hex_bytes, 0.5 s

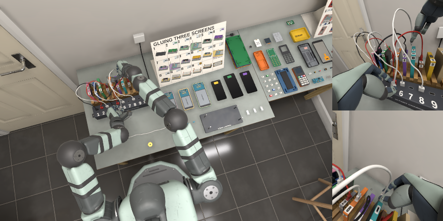R -223 1045 484, -38 92 -9, -25 -1 97, 2, tips 13 29 105, 14 48 106, 5 38 53, -8 36 47. L -217 1109 314, 30 79 54, 87 0 -48, 5, tips 13 -25 105, 14 -49 105, 5 -38 53, -9 -37 47. Base. Camera 1253, 2 96 26, 100 -2 0

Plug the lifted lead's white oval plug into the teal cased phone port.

7D4770814800800800FFF7EE80E7FD8008008008008008008008008007BD817867800800800FFF800800800800800800800800800800800800800800800
